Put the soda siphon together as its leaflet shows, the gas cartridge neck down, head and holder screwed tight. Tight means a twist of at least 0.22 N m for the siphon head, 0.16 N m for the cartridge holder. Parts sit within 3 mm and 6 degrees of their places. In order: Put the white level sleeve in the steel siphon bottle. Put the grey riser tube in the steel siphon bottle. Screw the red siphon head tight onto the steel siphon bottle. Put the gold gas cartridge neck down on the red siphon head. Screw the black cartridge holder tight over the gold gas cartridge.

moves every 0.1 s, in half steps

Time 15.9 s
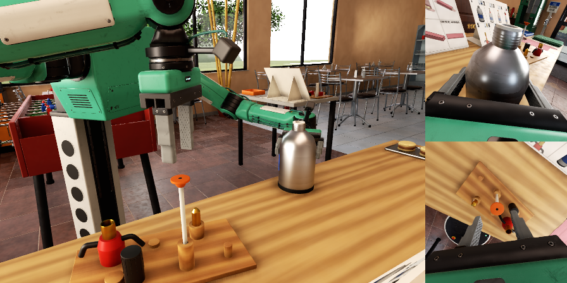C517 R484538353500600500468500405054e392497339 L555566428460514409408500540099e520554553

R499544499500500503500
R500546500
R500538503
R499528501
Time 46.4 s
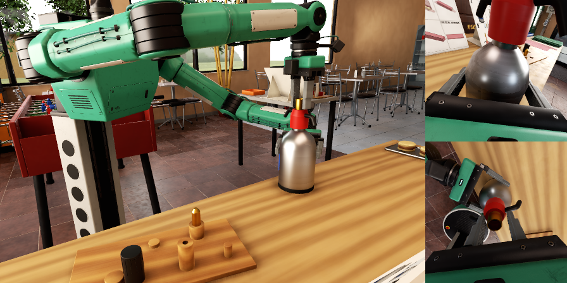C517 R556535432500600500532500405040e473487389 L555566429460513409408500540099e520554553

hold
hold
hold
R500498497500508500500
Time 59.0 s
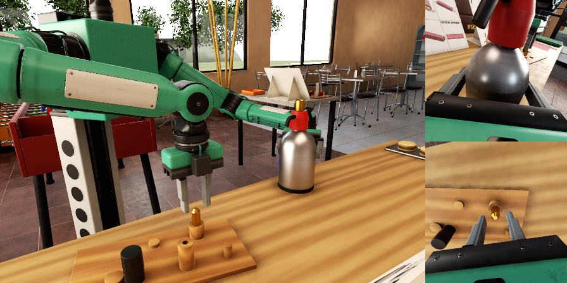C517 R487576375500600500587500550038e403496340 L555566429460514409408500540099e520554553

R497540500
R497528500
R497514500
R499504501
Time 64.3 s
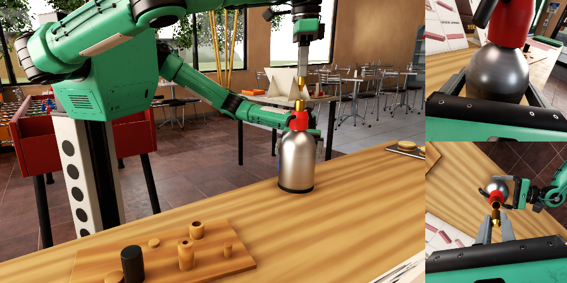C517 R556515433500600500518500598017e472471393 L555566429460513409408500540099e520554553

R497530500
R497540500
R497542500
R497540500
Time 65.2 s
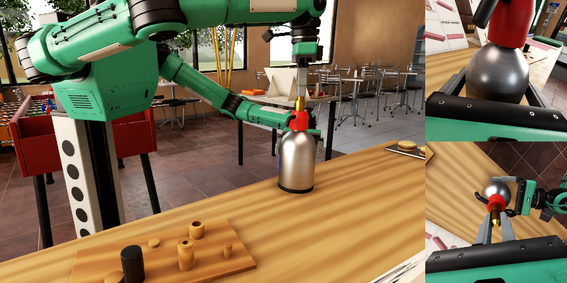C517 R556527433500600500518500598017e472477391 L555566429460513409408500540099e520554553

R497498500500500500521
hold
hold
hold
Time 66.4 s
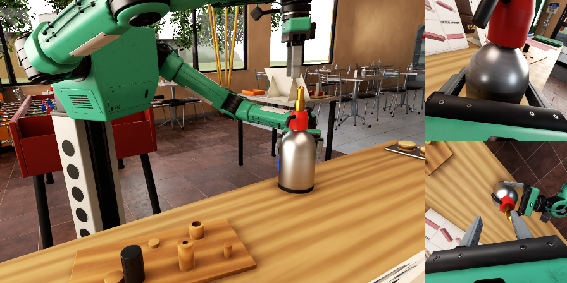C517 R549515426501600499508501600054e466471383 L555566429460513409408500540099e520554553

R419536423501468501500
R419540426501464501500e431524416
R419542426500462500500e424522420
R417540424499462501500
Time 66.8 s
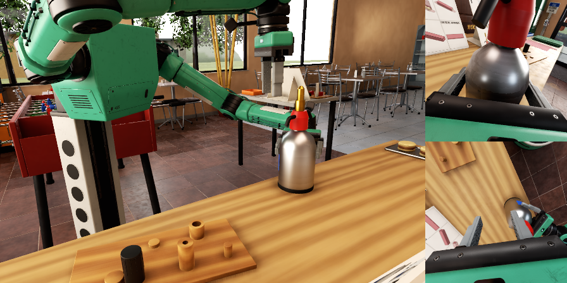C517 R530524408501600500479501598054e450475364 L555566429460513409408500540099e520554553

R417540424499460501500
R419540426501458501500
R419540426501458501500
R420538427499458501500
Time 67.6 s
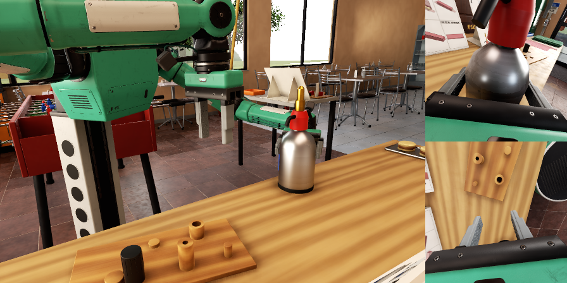C517 R499540379501600500430501571054e412488343 L555566429460513409408500540099e520554553

R419538426499458501500
R419538426499460501500
R421538426499462501500
R421540429500464500500
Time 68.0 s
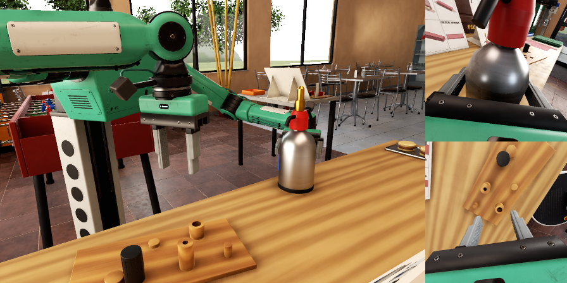C517 R480549362501600500411501545054e391493339 L555566429460513409408500540099e520554553

R423544430500466500500
R426550433500468500500
R434562439499470501500
R447572451499474501500
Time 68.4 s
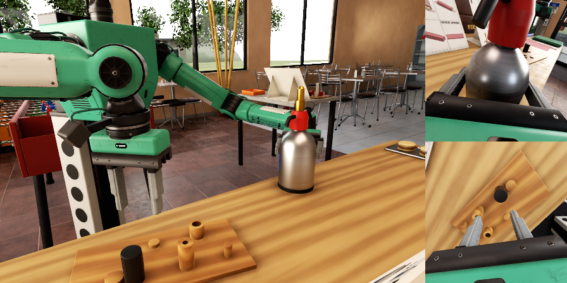C517 R466561348501600500403501524054e373497340 L555566429460513409408500540099e520554553

R466566471499482501500e479508501
R483550489500492500500e497502500
R496526499
hold
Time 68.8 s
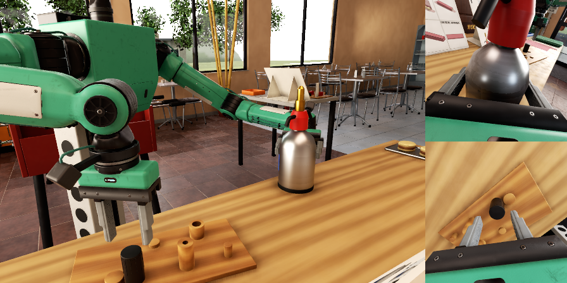C517 R462571345500600500402500518054e370498340 L555566429460513409408500540099e520554553

hold
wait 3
R501498504
hold
hold
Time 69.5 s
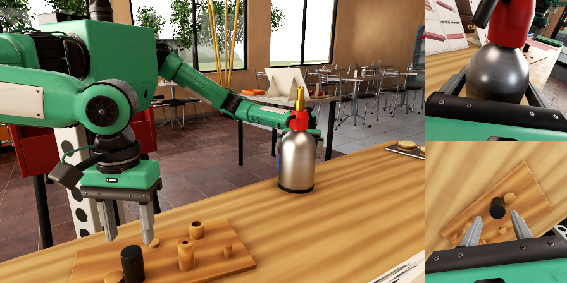C517 R463571346500600500402500518054e370498340 L555566429460513409408500540099e520554553

hold
R497514503
R497530503
R497542503
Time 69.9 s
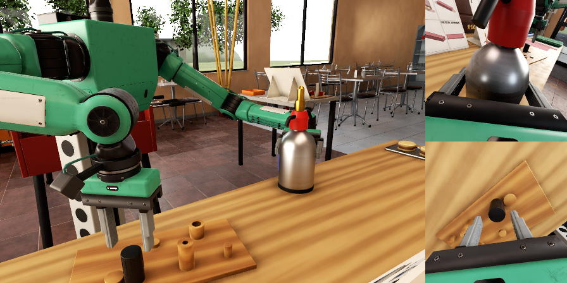C517 R462574346500600500402500518054e371499340 L555566429460513409408500540099e520554553

R497542503
R497538503
R497528503
R499514501
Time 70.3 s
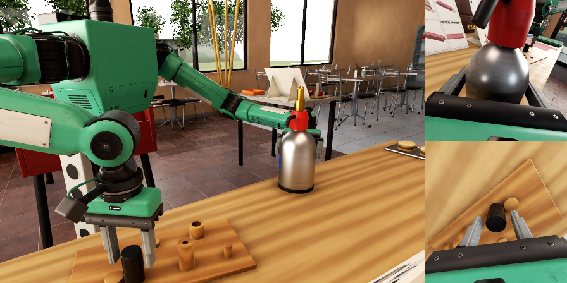C517 R462583346500600500402500518054e372500340 L555566429460513409408500540099e520554553

hold
R499498501
hold
R499498501499498501460
R500498503500498500460
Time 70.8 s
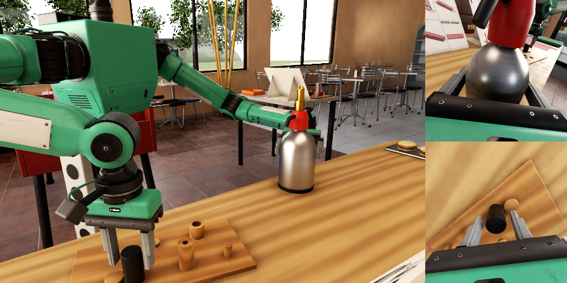C517 R462583346500600500402500517041e372501340 L555566429460513409408500540099e520554553

R500498503500500500460
R499498501500502500467
hold
hold
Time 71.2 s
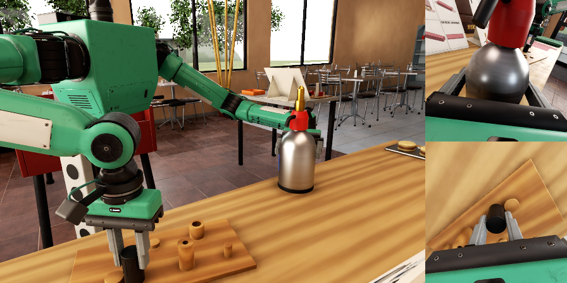C517 R462583346500600500402500518033e372501340 L555566429460513409408500540099e520554553

R500472503
R501442504500496500500
R510416513500488500500
R521406524500478500500
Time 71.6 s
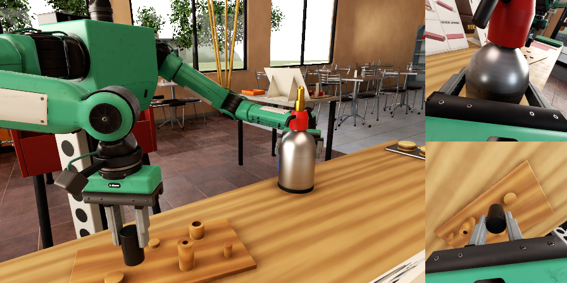C517 R463571347500600500401500512033e371499340 L555566429460513409408500540099e520554553

R538406539500470500500
R549418550500468500500e558478493 Le501498496
R560430561500464500500e574476495
R567438566500462500500e588478498
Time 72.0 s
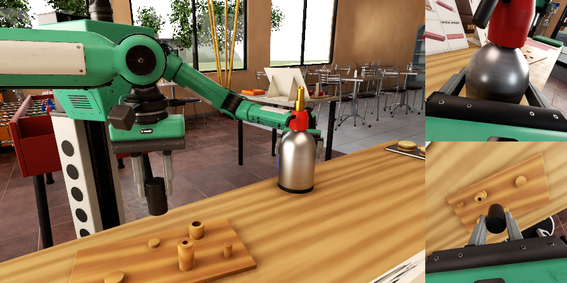C517 R474554357500600500401500488033e380495339 L555566429460513409408500540099e520554553

R569446570500460500500e588480501
R571450570500458500500
R572450570500456500500
R573450571500454500500
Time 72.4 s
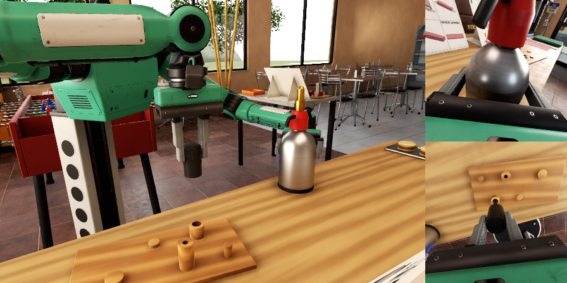C517 R490544371500600500409500458033e399491340 L555566429460513409408500540099e520554553

R571452573500454500500
R570452571499454499500
R570452571500452500500e596474532
R572454570500452500500e592472536
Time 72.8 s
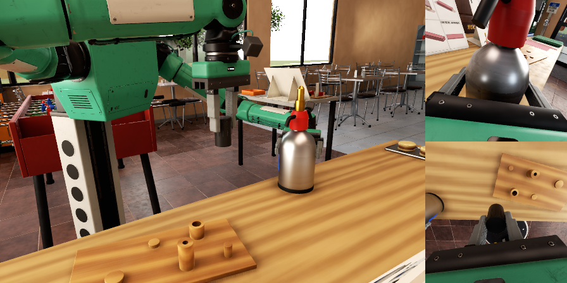C517 R505534386499600500428499430033e418486345 L555566429460513409408500540099e520554553

R572452570501452499500
R573452571500454497500
R569452570499454499500
R570452571500454500500
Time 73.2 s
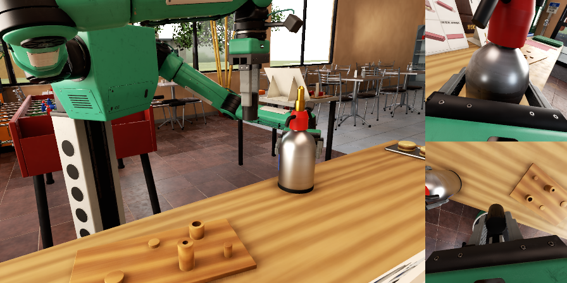C517 R520525400500600499456499410033e437481354 L555566429460513409408500540099e520554553

R572452570500456500500
R572452570501456499500
R572452570500458497500
R569452570499462499500e573472580
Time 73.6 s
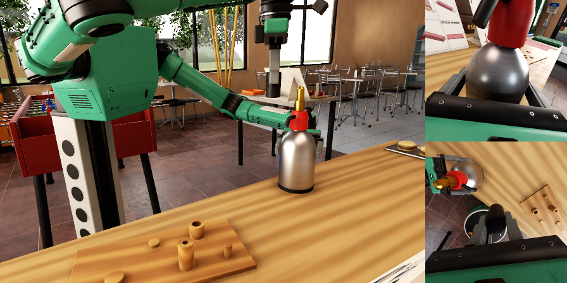C517 R535515414500600500486500401033e453477367 L555566429460513409408500540099e520554553

R569452570499464499500e570472585
R572452570500466497500e568476593
R569458567501470499500e563482595
R562466563500474500500
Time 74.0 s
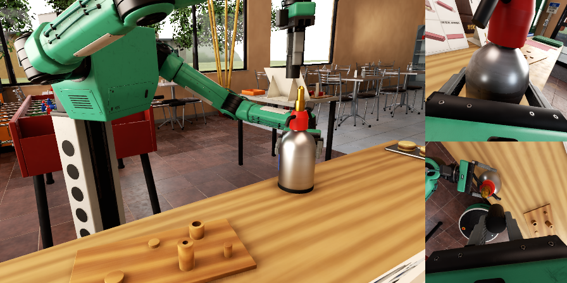C517 R551506429499600500509500400033e467471385 L555566429460513409408500540099e520554553

R545488546499482499500
R527510527500490497500
R511514509
hold
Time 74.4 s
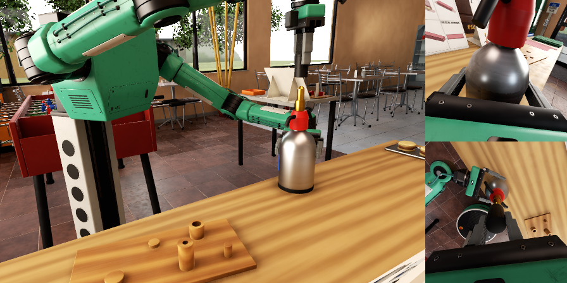C517 R556507434500600500516500401033e473471395 L555566429460513409408500540099e520554553

hold
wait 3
R496500499
hold
R496500499
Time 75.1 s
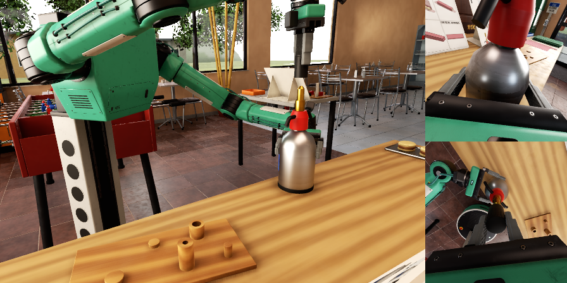C517 R556507433500600500516500401033e473471394 L555566429460513409408500540099e520554553

hold
hold
hold
R499510499500486500500
R500522497499476501500
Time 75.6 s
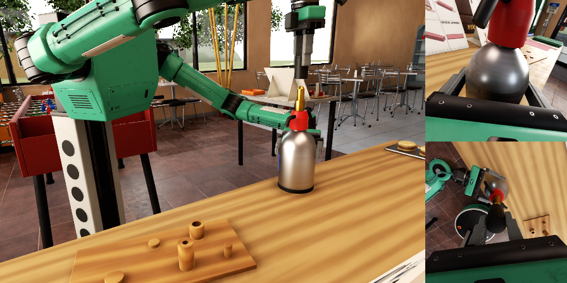C517 R556509433500600500522500402033e473472394 L555566429460513409408500540099e520554553

R499534496499480501500
R499538499499490499500
R496544499
R497546500500498500500
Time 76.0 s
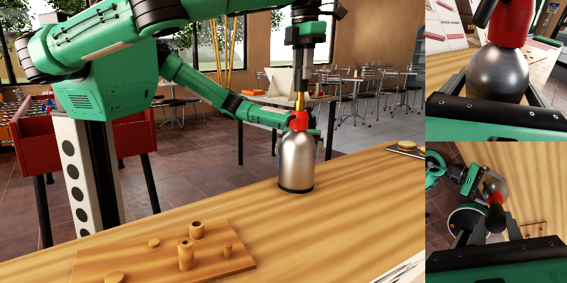C517 R556518433500600499529499404033e473476392 L555566429460513409408500540099e520554553

R497542500
R497534500
R497520500
hold
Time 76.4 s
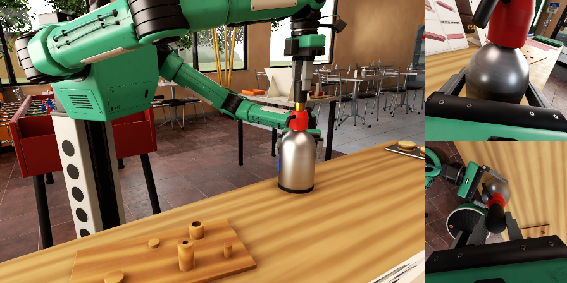C517 R556523433500600499529499404033e473479391 L555566429460513409408500540099e520554553

hold
hold
R497500497500550500500
R497500497500600500500
R497502497500624500500
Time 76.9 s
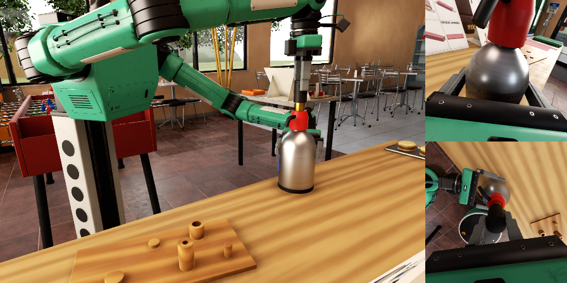C517 R556523433500600500496499400033e473479391 L555566429460513409408500540099e520554553

R497500497500626500500
R497500497500628500500
R497500497500628500500
R497500497500626500500e500492503
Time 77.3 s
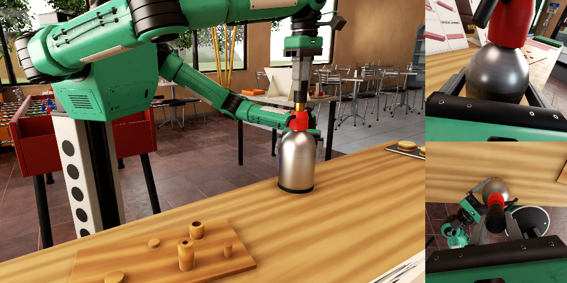C517 R556523433500600500419500441033e473478391 L555566429460513409408500540099e520554553

R497500497500624500500
R497500497501626501500
R497500497501624501500
R497500497500626500500
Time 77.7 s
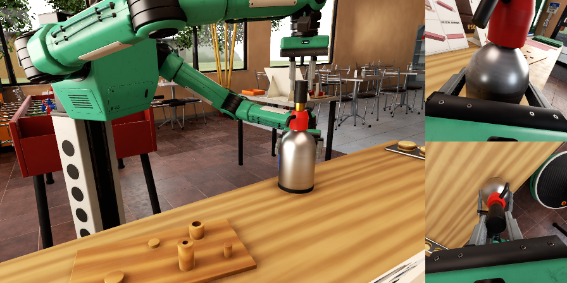C517 R556524433500600501404500526033e472476391 L555566429460514409408500540099e520554553

R496500499500624500500
R496500499501626501500e501492504
R497500497501626501500
R497500500501624501500
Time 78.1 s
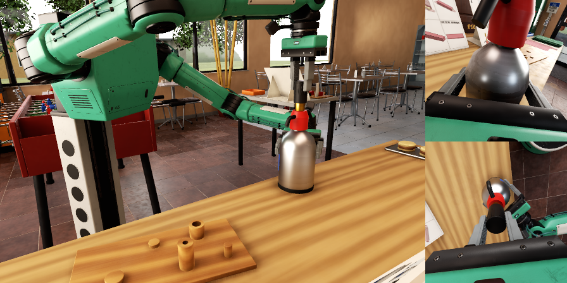C517 R556524433501600501450500587033e472474391 L555566429460514409408500540099e520554553

R497500500501624501500
R497500500501626501500
R496500499501624501500e500486508
R496500499501626501500
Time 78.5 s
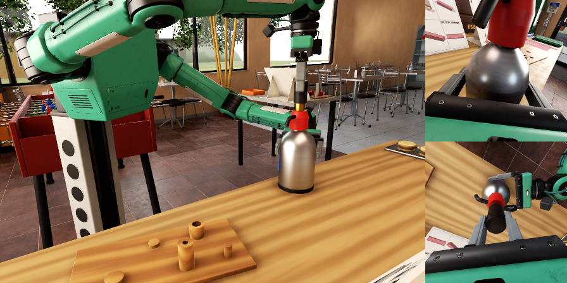C517 R556524433501600500547500588033e471471391 L555566429460514409408500540099e520554553

R499500499501624501500
R499500499501626501500
R499500499500624500500
R497500500500624500500
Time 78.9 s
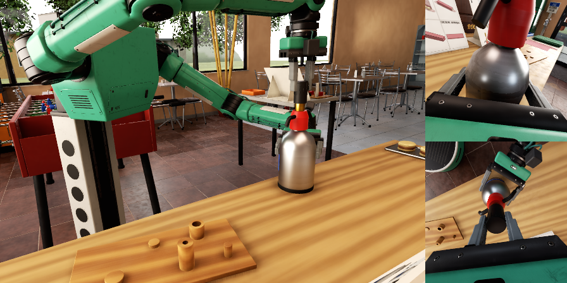C517 R556524433501600499598500518033e471468393 L555566429460514409408500540099e520554553

R497500500500624500500
R499500499500626500500
R499500499500616500500
R497500497501576499500
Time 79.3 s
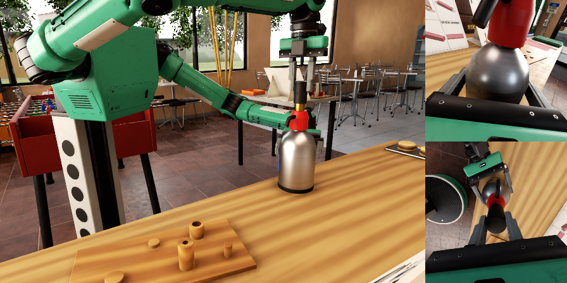C517 R556524433500600499577499436033e471465395 L555566429460513409408500540099e520554553

hold
hold
R497500500500500500500
hold
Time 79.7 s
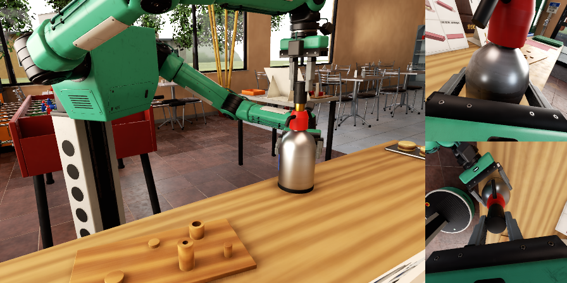C517 R556524433500600499568499427033e470464395 L555566429460513409408500540099e520554553

hold
R497500497501450499516
R497498497501400499500
R497498497500376500500
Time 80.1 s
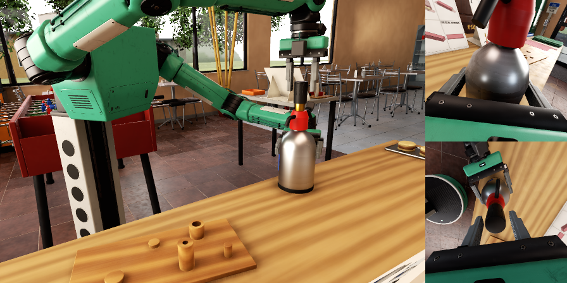C517 R556524433501600500589499454049e470466393 L555566429460513409408500540099e520554553

R497496500499376499500e504514499
R499498501500376497500
R497496500501376499500
R497498500500376500500
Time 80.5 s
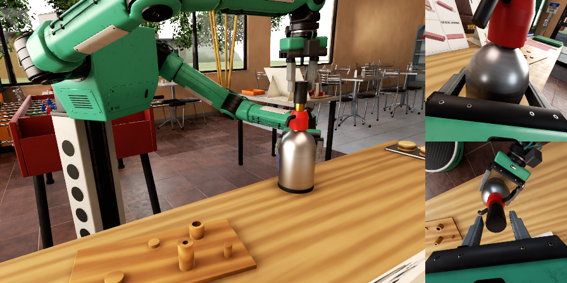C517 R556524433501600500592499540049e471469392 L555566429460513409408500540099e520554553

R497498500500376497500
R497500500500374497500
R497498500500374500500
R497498500499376499500
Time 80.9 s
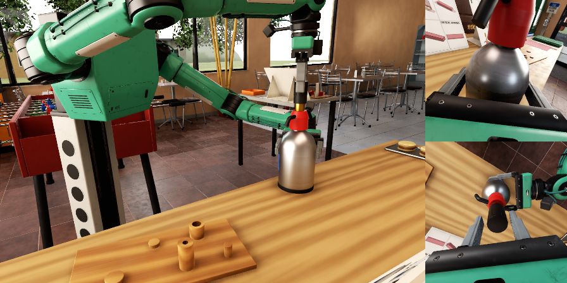C517 R556524433500600501526499597049e471472391 L555566429460513409408500540099e520554553

R497498503501376499500
R496500499501376499500
R497498500501374499500
R497498500500374497500
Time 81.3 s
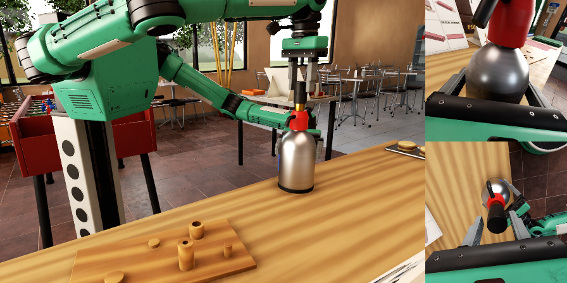C517 R556524433500600502441499580049e472476391 L555566429460513409408500540099e520554553

R497498500499376499500e506506509
R497500500499376499500
R497498500500376500500
R497500500500374500500
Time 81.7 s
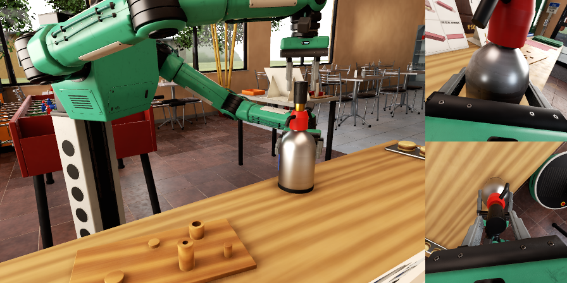C517 R556524433499600501400499504049e472477391 L555566429460513409408500540099e520554553

R499498499501376499500
R497498500501376499500
R496498499500374500500
R497498500499376499500
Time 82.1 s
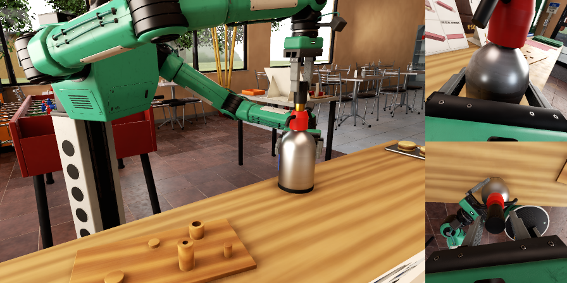C517 R556524433499600500434499424049e473479391 L555566429460513409408500540099e520554553

R497498500500374497500
R497498500501374499500
R499498499500384500500
R497498500500426500500
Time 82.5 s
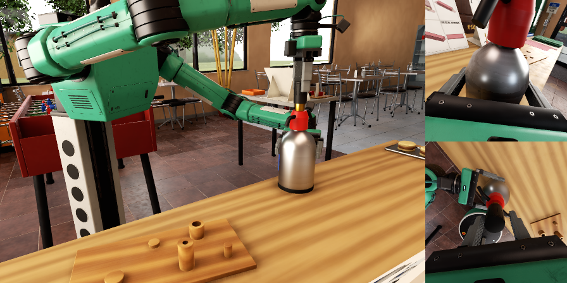C517 R556524433500600500517500401049e473480391 L555566429460513409408500540099e520554553

R497500500500472500500
hold
hold
R497498500499500499460
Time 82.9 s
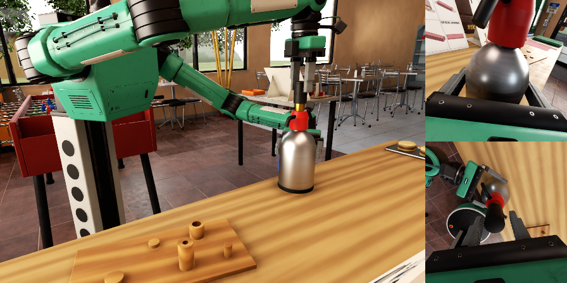C517 R556524433499600500529500404049e473481391 L555566429460513409408500540099e520554553

R497498500499500499460
R497498500500500500460
R499498499500502500490
R499498499500510500490
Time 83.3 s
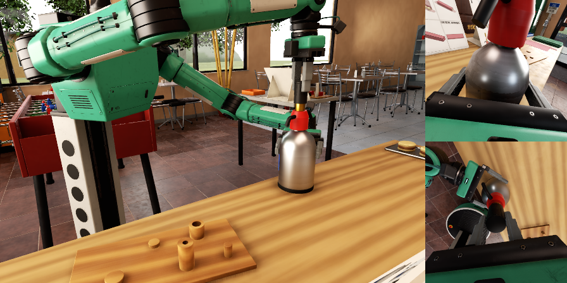C517 R556524433500600499529499404033e473481391 L555566429460513409408500540099e520554553

R497498497500550500490
R496498499500596500500e500492503
R496498499500620500500
R496498499500624500500
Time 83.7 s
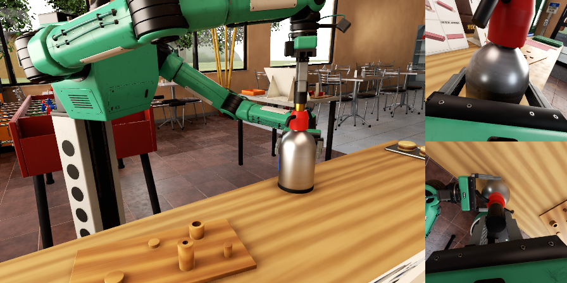C517 R556524433500600499474499403032e473479391 L555566429460513409408500540099e520554553

R496498499500626500500
R497498500500628500500
R496498501500626500500
R496498501501626499500
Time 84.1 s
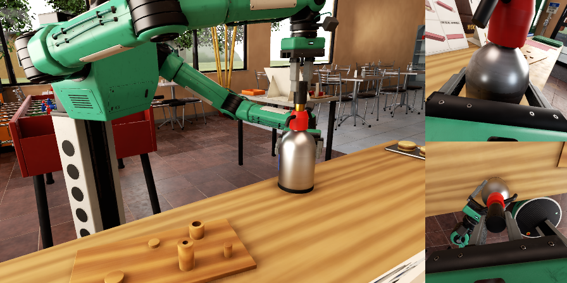C517 R556524433500600500408500460032e473478391 L555566429460513409408500540099e520554553

R496498501501626499500
R497498500501626499500
R499498501500626500500e500486508
R499498501500624500500
